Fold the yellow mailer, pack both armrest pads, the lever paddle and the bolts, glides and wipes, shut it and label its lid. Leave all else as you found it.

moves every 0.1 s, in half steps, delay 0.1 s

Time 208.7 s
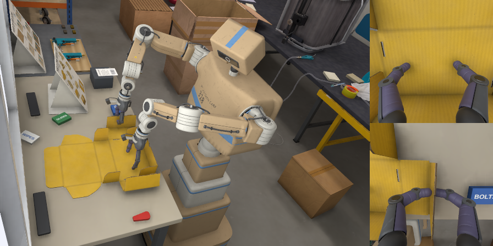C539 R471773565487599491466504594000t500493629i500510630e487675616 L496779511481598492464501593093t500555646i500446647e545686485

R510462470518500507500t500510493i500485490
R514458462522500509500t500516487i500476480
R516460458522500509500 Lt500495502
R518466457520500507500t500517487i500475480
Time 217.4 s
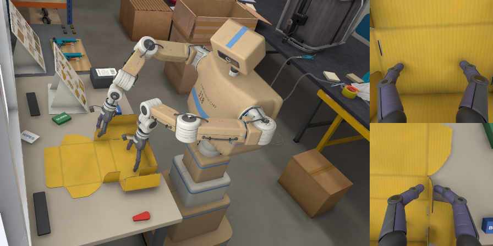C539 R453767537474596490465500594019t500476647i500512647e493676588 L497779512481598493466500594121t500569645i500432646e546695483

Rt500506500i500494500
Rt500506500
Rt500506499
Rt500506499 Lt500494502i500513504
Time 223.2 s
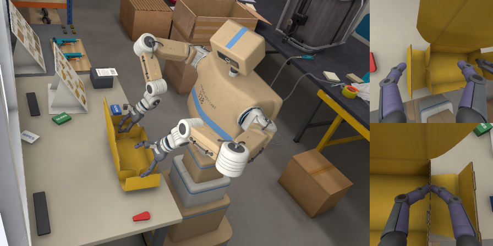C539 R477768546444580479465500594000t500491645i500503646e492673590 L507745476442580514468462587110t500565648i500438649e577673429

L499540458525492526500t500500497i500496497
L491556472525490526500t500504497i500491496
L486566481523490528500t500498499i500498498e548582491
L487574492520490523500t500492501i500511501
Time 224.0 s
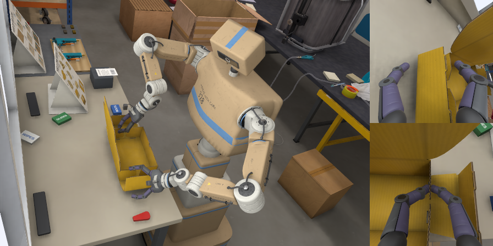C539 R477768546444581479465500594000t500491645i500503646e492673590 L503768467420554525474431568099t500559646i500443647e601704419

L501504504
hold
hold
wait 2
L499498506
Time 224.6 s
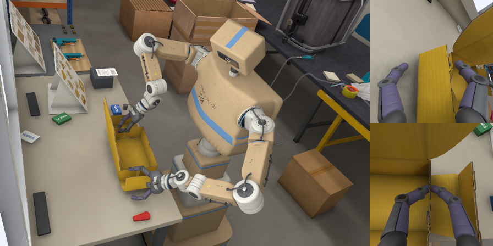C539 R477768546444580479465500594000t500491645i500503646e492673590 L503769467419553525475430567101t500559646i500442647e601706420

Ri500459467
hold
hold
R504506505 L488500531501498502500
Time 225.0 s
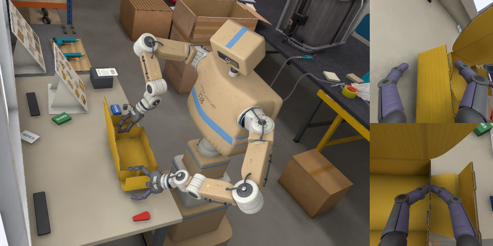C539 R477768546444580479465500594000t500491645i500503646e492673590 L503769468419553525475430567101t500559646i500442647e600706420

R506508505 L478500554502496506500
R506510505 L480488547500496507500
R506510505 L489476526502494506500
L495466516505496506500
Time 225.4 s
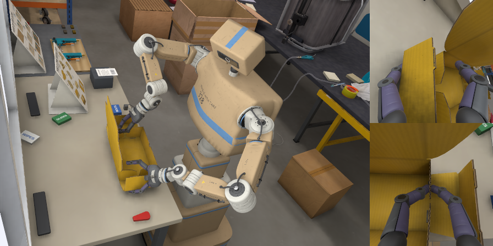C539 R478768546444580479465500594000t500491645i500503646e493673589 L499768476417550523476429566101t500559646i500441647e595710423

L496462518506500505500
L494464522508500504500
L494468525510500503500
L492474526510500503500
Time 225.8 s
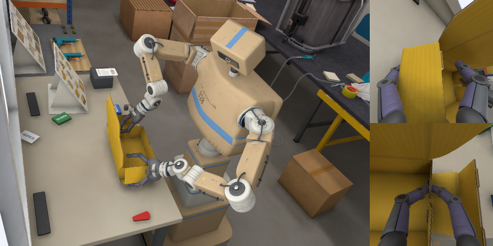C539 R478768546444580479465500594000t500491645i500503646e493674589 L498761479415547524477425562103t500559646i500440646e595709423

L492480526508500504500t500494500
L492488526508500504500i500502501
L492498526t500492500i500502501
L496502518500500500500t500499500i500508501
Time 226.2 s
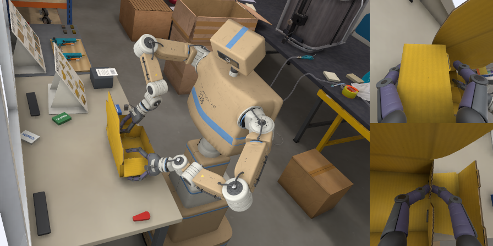C539 R478768546444580479465500594000t500491645i500503646e493674589 L496758484414543527478421557101t500554646i500437646e593710424

L499504508497500500500t500492500i500523502
L499506506494502499500t500483500i500539500
L499506506494502499500t500471497i500553494e488496504
L499502506497500500500t500475496i500546492
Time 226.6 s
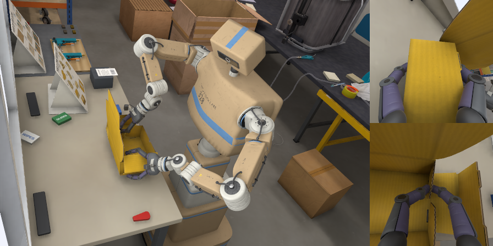C539 R478769546444580479465500594000t500491645i500504646e493674589 L496759485414545526478423560071t500541646i500454647e591711425

Lt500474492i500542486
Lt500481494i500533489
Lt500480495i500532490
Lt500489498i500524494
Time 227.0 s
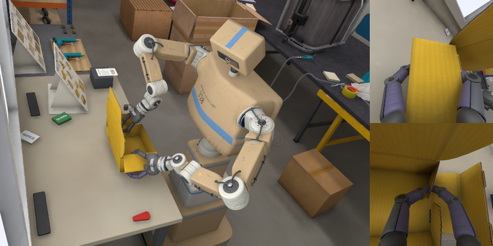C539 R478769547444581480466500594000t500491645i500504646e493674589 L495760485415546524477424561050t500529644i500463646e590710425

L502494506t500494500i500518497
L500496507501502502500t500498500i500513498
L494502515489502496500t500499500i500505500
Rt500525486i500459466 L488508521476504491500t500500499i500499500
L490508520474504492500t500503499i500497500
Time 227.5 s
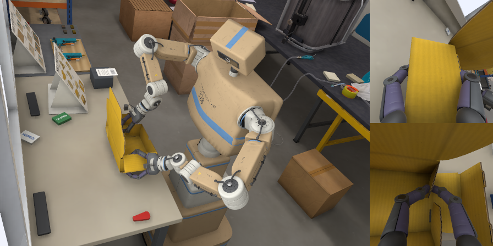C539 R478769546444580480466500594000t500491645i500504646e493674589 L495760485415547524476425562051t500530645i500462646e588709425

L496504511480500493500t500501500i500502500
L499504506480500493500t500501502i500503500
L500508503478500491500t500492500i500516499
L500514503474500489500t500481495i500531493
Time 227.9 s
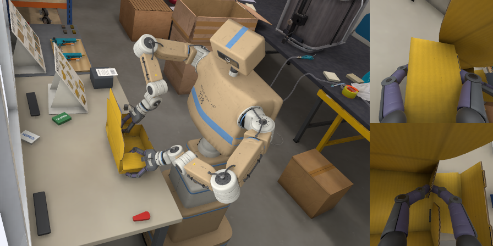C539 R478769546444581480466500594000t500491645i500503646e493674589 L494763487419556515473441576057t500531645i500458646e581706428

L500514503469498488500t500471489i500545485
L499514506469498488500t500478491i500540486
L494512509472498489500t500491498i500524493
L494514509472498489500t500501503i500510498
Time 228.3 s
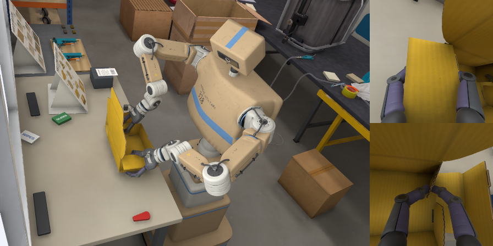C539 R477769547444580480466500594000t500490645i500504646e493674589 L494766487423563504470458586025t500515640i500474645e572704434

L496518511469498488500t500503502i500504499
L496520511473496490500t500500499i500502499
L496520508478496494500t500504503i500502501
L498524501483496500500t500496501i500516497
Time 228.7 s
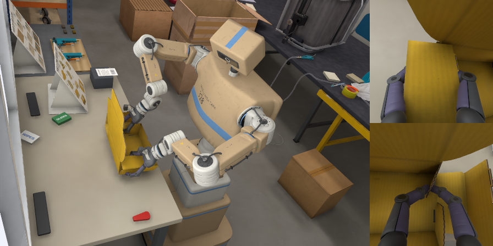C539 R477769547444581480466500594000t500490646i500503646e493674589 L494770488428569491468479592029t500518642i500472645e563705443

L498528497486496505500t500486497i500532489
L499522496t500474488i500542480
L499514498t500481492i500536484
L502520499t500491498i500529489
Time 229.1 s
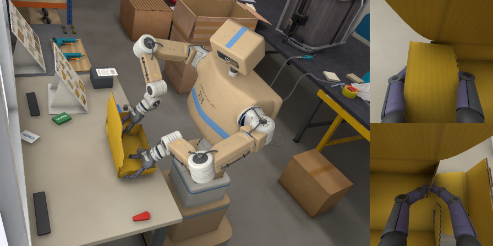C539 R477769547444581480466500594000t500490646i500503646e493674589 L493774488428567485466484593024t500514641i500474646e561707447

L503524498494500502500t500493500i500530488
L502524496491500502500t500485495i500540480
L504524495490500500500t500481492i500541479
L504524495488500501500
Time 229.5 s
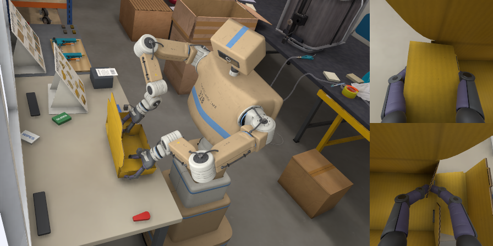C539 R477769547444580480466500594000t500490646i500503646e492674589 L493775488428568485466485593024t500515641i500475646e561707447

L504522492487502502500t500483494
L506522491487502502500
L504522489487502502500
L506522488484502502500
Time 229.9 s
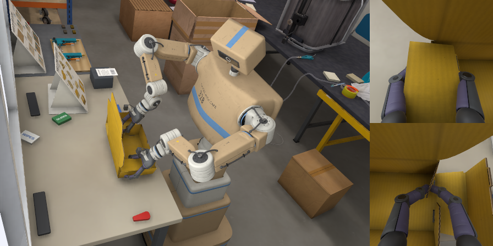C539 R477769547444581480466500594000t500490646i500503646e492674589 L493775487430569483466488593019t500511638i500476645e561708448

L508522487481502502500
L506522485481502502500
L506522485482502503500
hold
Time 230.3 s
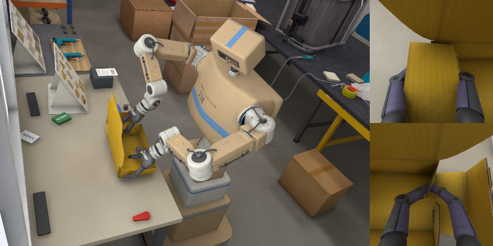C539 R477769547444581480466500594000t500490646i500503646e492674589 L493775487431570480465492593018t500512638i500477646e560709450

L506522485485504504500
hold
Rt500527484
hold
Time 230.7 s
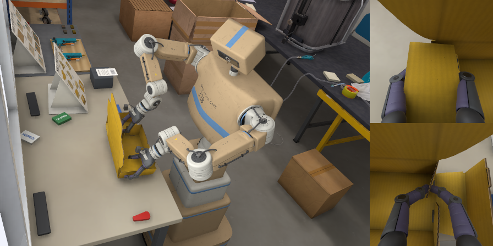C539 R478769547444581480466500594000t500490646i500503646e493674589 L493775487432570479465493593018t500511638i500477646e560709450

hold
L507516492493504508500
L505508496498504511500t500487497i500536482
L504502499501502512500t500491499i500532485
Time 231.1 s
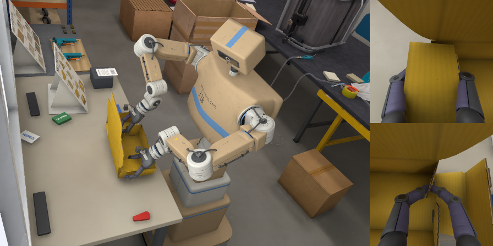C539 R478769547444581480465500594000t500490646i500503646e493674589 L493775487432571480465493593017t500511638i500477646e560709450

L503498500504502512500t500489498i500535483
L503502498496504508500t500485495i500539479
L507510492488504504500t500484494
L507516490484502502500
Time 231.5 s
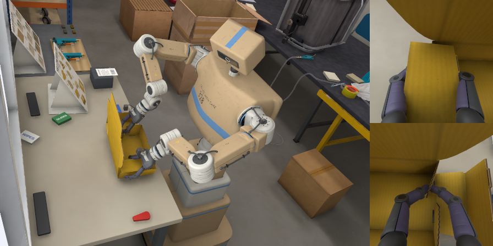C539 R478769547445581480466500594000t500490646i500503646e493674589 L493774487430569483465487593020t500512640i500476646e561708448

L509522488484502502500
L509524488487504502500
hold
hold
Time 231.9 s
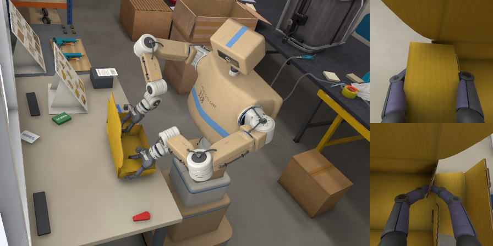C539 R478769547444581479465500594000t500490646i500503646e492674589 L494775486432570480464492593017t500511638i500477646e560709450

L507516492493504508500
L505510496498504511500t500488497i500536482
L503504500501504512500t500492499i500531485
L502500503501504512500t500490498i500534483
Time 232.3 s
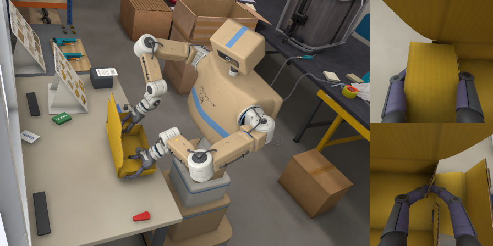C539 R478769547445581479465500594000t500490646i500503646e493674589 L494775487432570481464490593017t500510638i500477646e561708448

L503506500496504508500t500486496i500538480
Ri500460468 L505512496488504504500t500484494i500539479
L507518492484504502500i500540479
L507524490484504502500
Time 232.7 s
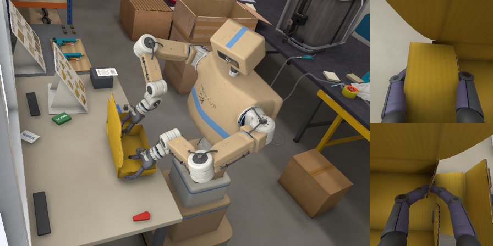C539 R478769547444581480466500594000t500490646i500503646e493674589 L493774486430569482465489593018t500511639i500476646e561708448

L509526488485504504500
hold
hold
L505518494493504508500
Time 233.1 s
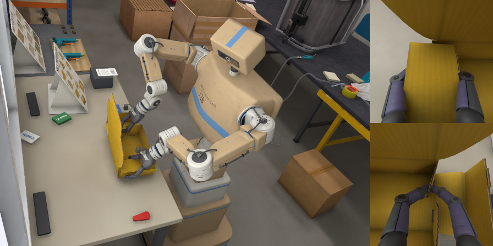C539 R478769547444581479465500594000t500490646i500503646e492674589 L494775486432570480465492593017t500510638i500477646e560709449

L503510498497504510500t500488497i500536481
L501504502500504513500t500491499i500531485
L501500504501504512500t500489498i500534483
L503504500496504508500t500486495i500538480
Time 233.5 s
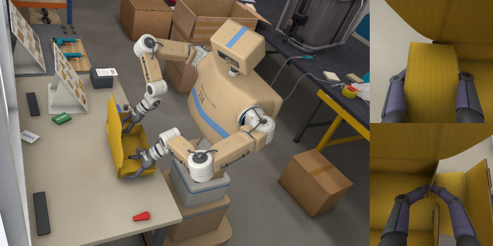C539 R478769547445581480465500594000t500490646i500503646e492674589 L493774486431570482464488593018t500511639i500477646e561708448

L505512496486504505500t500484494i500539479
L507518492484504502500t500485494
R504502499 L507524490484504502500i500539479
L507526490485504504500
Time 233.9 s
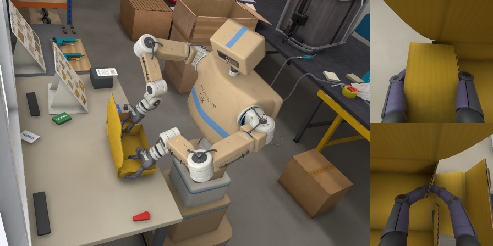C539 R478769547444581480466500594000t500490646i500503646e492674589 L493775486431570481465491593017t500510638i500477646e560708449

hold
hold
L505518494493504508500
L504510499498504511500t500488497i500536481
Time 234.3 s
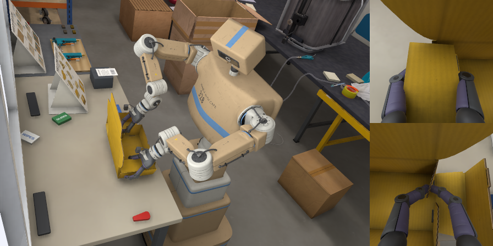C539 R478769547444581479465500594000t500490646i500503646e492674589 L494775486432571480464493593016t500510638i500477645e560709450

L502502503502504513500t500491499i500533485
L502498506501504512500t500489498i500535483
L502504503494504509500t500486496i500538480
L504512499488504504500t500485494i500540479
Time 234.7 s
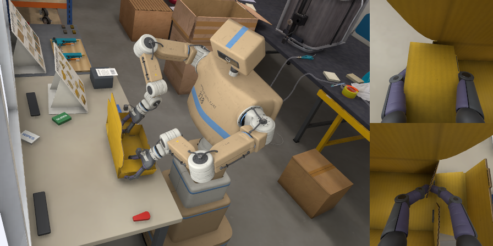C539 R478769547445581480466500594000t500490646i500503646e492674589 L493774486431570483464487593018t500511639i500476646e561708448

L506518495484504502500
L507524492484504502500
L508526491485504504500t500487496
hold
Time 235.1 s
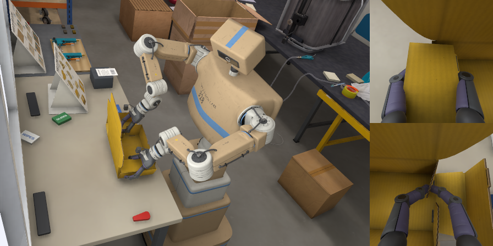C539 R478769547444581480466500594000t500490646i500503646e492674589 L493775486431570480465492593016t500509638i500477646e560708450

hold
R503504498 L504518499489504506500
R503506498 L503510508492504506500t500490497i500530486
R503508498t500528483i500461469 L502502513t500497499i500511497
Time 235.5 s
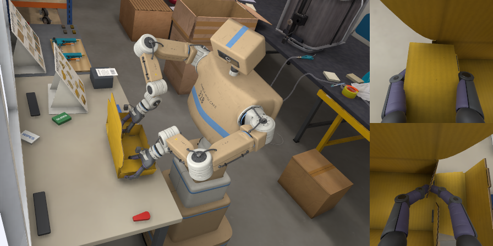C539 R478769547445581479465500594000t500490646i500503646e492674589 L494775486433571479464493593016t500510638i500477646e560709450

R503508498 L502494519493506508500t500501500i500499500
L500488520500504507500t500503501i500498500
L499480518509502508500t500502500i500502499
R503506500 L498478517514502509500t500503500i500503499
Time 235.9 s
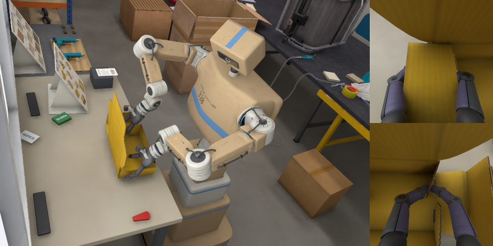C539 R478770546444581480466500594000t500490646i500503646e493674589 L493774489431570482466491594025t500511639i500470647e559709451

L499478516517502510500t500510502i500500499
L502474509523502510500t500531506i500489499
L504472502530502513500t500527506i500498499
L506472495532500513500t500529504i500488499
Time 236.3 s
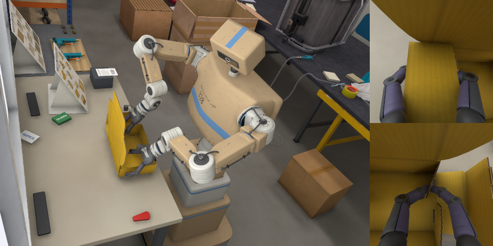C539 R478770547444581480466500594000t500490646i500503646e493674589 L493770491428569490467479592040t500519640i500462647e563706445

L507472492534500512500t500509501i500495499
L506474491535502514500t500514501i500483499
L506476491535502514500t500509500i500485499
L506476491534502515500i500487499
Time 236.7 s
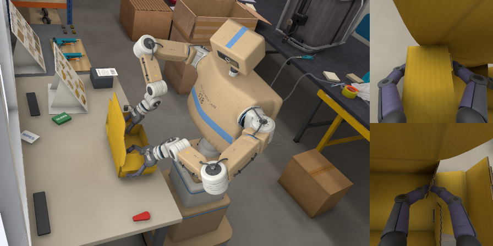C539 R478770547444581480466500594000t500490646i500503646e492674589 L493764490422562508470452582087t500549646i500446646e574705433

L506478491534500515500
L502478493534500515500i500499500
L500480500532502513500t500495500i500502501
L499486506524500509500t500486500i500518504
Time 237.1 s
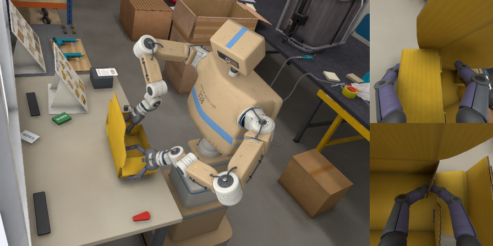C539 R478770546444581480466500594000t500490646i500503646e492675589 L494760488417550522476430567109t500557646i500432644e585708427

L497494510513500508500t500477500i500535504
L496502511t500471497i500548500
L497506510499500498500t500476496i500545496
L498504511496502498500t500490498i500527496
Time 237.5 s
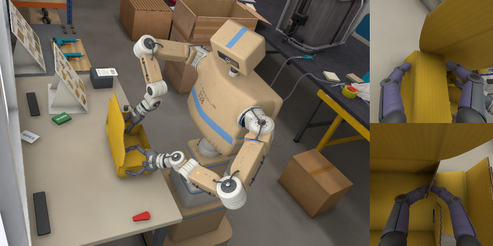C539 R478770546444581480466500594000t500490646i500503646e492674589 L494758489414543528479422559064t500535646i500454648e588712426

L498504514497502500500t500502500i500509498
Lt500518503i500489499
Lt500520503i500485500
Lt500515502i500488499
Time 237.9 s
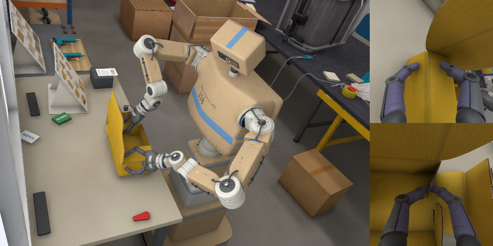C539 R478769546444581480466500594000t500490645i500503646e492674589 L493760489415545526478424561049t500529644i500464647e587712427

L499498506500500500500i500494499
hold
L501498502i500499500
Li500502501
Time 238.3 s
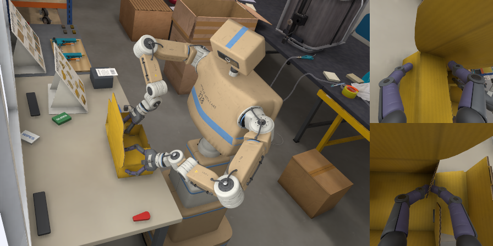C539 R478770546444581480466500594000t500490646i500503646e493675589 L493760491415545527478423560076t500544646i500452646e586712427

Li500504501
Ri500461470 Li500505501
L503498500i500505500
Li500505500
hold
Li500504500
Li500504500
L500500503493500498500t500496500i500501500
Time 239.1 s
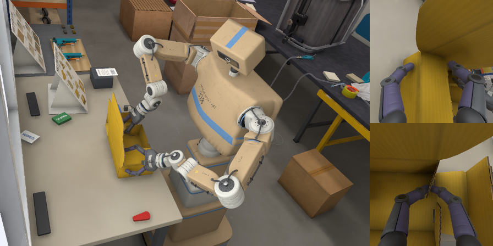C539 R478770546444581480466500594000t500490646i500503646e492675589 L493760490415545527478423561073t500544646i500455647e587712427

L498508501478500491500i500501500
L497510500472498489500t500495500i500499500
L500506500474498492500t500495500i500499500
L501506502480500493500t500495500
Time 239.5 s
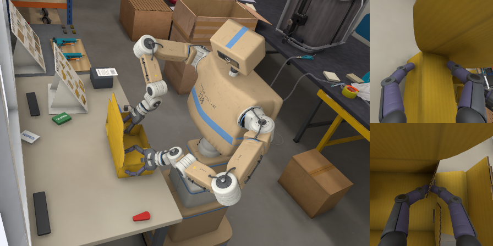C539 R478770546444581480466500594000t500490646i500503646e493675589 L493762490417552520475433570068t500540646i500456647e582710429

L501506502480500493500t500495500
L502508503476500491500t500493498i500513499
L502514503470498487500t500482496i500530495
L500518503468498487500t500478494i500536492
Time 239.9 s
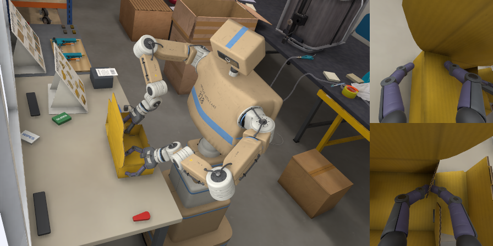C539 R478770546444581480466500594000t500490646i500503646e493675589 L493764490420559511472447580061t500534646i500457647e577707432

L498516501470500487500t500480494i500529491
L499514506474500489500t500486496i500524492
L500514510472500489500t500488498i500521494
L500516513474500489500t500496501i500512499
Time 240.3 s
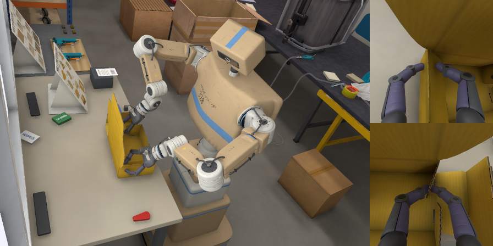C539 R478770546444581480466500594000t500490646i500503646e493674589 L493767489425566498468466588020t500516641i500479643e567706439

L499520516483500490500t500502502i500504501
L500528513488500494500t500505502i500501501
L500534507491498502500t500505502i500501501
L501530504495498504500t500500501i500502500
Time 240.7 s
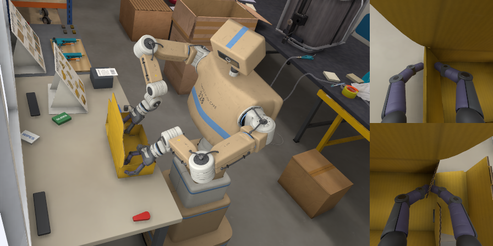C539 R478770546444581480466500594000t500490645i500503646e492675589 L493770489428568486467483593019t500514643i500478644e561708448

L504524502t500495498
L503518500499500498500t500495498i500502499
L503518498t500496498
L506516498499500498500t500495499i500514497
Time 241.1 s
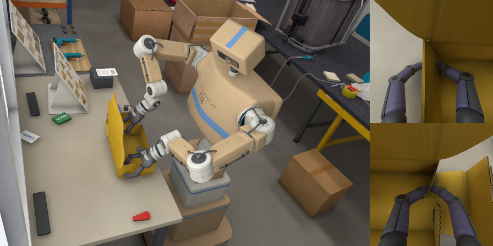C539 R478770547444581480466500594000t500490645i500503646e492675589 L492775489427566483466486593026t500518644i500475645e561709449

Rt500528482i500462471 L506512495498500497500t500483494i500530489
L506510495496502498500t500474488i500541479
L506508495496502498500i500539480
L508506497496502498500t500476488i500539479
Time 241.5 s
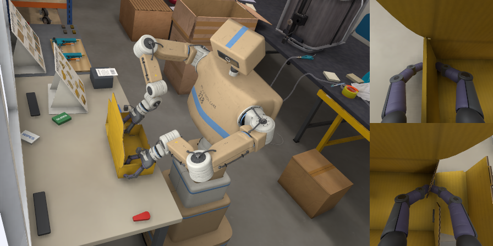C539 R478770547444581479465500594000t500490645i500503646e492675589 L492777489428567481466489593018t500514643i500479645e560710450

L508504497496502501500
L508504497497504502500i500536480
L508504497497504502500t500478488
L508504497497504502500
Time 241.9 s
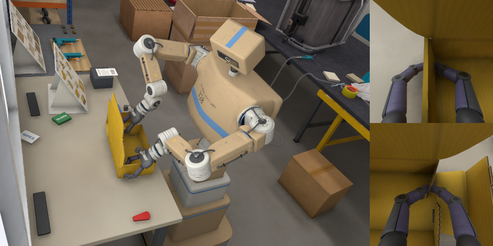C539 R478770547444581479466500594000t500490645i500503646e492675589 L493777488430568478464494593012t500511643i500483644e559712452

L508502497497504502500
L508502497497502502500
L508502497498502504500
Li500532482
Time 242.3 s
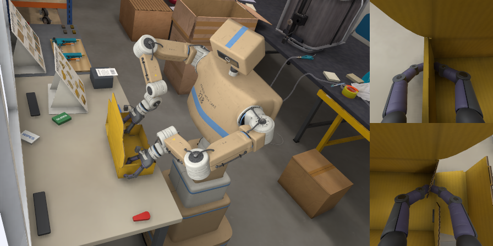C539 R478770547445581479466500594000t500490645i500503646e492675589 L493777487432569475464499593009t500511643i500485644e559713454

hold
Lt500476487i500534481
L506504498
L507508500500504507500
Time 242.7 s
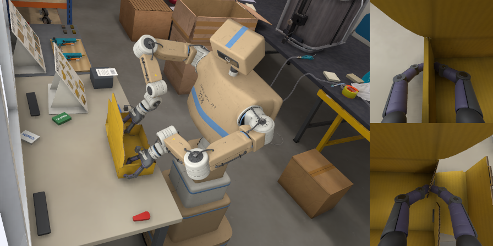C539 R478770547445581479465500594000t500490645i500503646e492675589 L493777487432569475464499593008t500511643i500486644e559713454

L508510497
L508514497502502509500i500535479
L508514497
hold
